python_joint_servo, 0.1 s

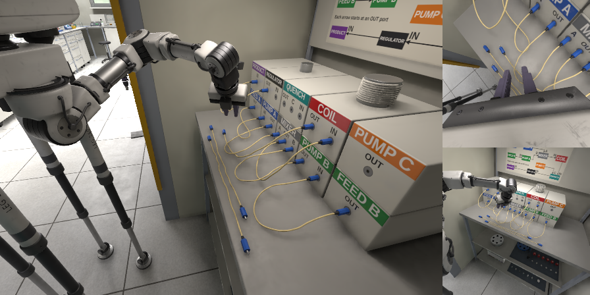R joints -82 112 83 111 -85 -104 -118, 649 283 157, 0 52 -85, 100 0 0, 24. Torso joints 624. Base. Camera 787 -355 454, -22 80 -56, 97 26 0
arm.servo_j([-1.425, 1.955, 1.445, 1.944, -1.491, -1.816, -2.054])
arm.gripper.move(0.024)
torso.move(0.624)
base.move(0.000, 0.000, 0.000)

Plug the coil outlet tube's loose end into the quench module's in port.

arm.servo_j([-1.457, 1.924, 1.529, 1.869, -1.473, -1.847, -2.181])
